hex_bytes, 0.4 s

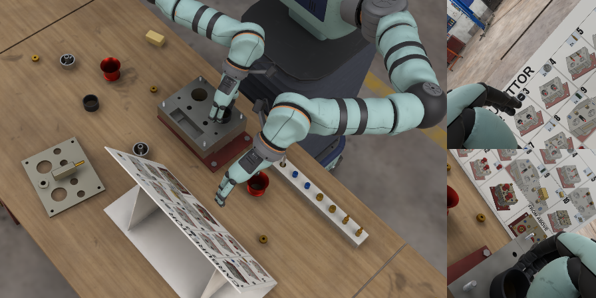R 75 1224 820, 0 100 0, -58 0 -82, 34, tips 13 13 104, 18 60 105, 4 60 105. L 94 1053 532, 0 100 1, 76 0 65, 81, tips 13 10 103, 18 -89 104, 3 -90 105. Base. Camera 2143, 5 86 50, 100 -6 0

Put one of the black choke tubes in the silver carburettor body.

7FF7FF848800800800C24800800800800800800800800800800800800800800800000800800800800800800800800800800800800
